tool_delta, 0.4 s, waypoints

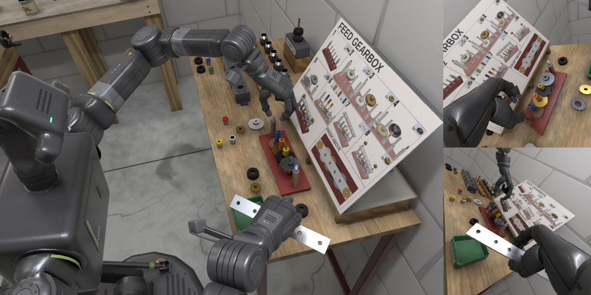R 54 644 353, 21 93 31, 52 -37 77, 26, tips 15 25 124, 24 66 125, 6 67 124, -10 43 56, -22 42 51. L 88 637 682, 0 100 0, -93 0 37, 25, tips 15 -28 124, 24 -67 125, 6 -67 125, -10 -40 65, -21 -40 59. Base. Camera 782, -8 74 66, 99 10 0

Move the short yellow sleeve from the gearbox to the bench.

R500500499500500499485t503525492i498487496m499490496r500500500l500500500 L563457509500500500499t500501500i501500501m500501500r500499500l500500500 B500500500
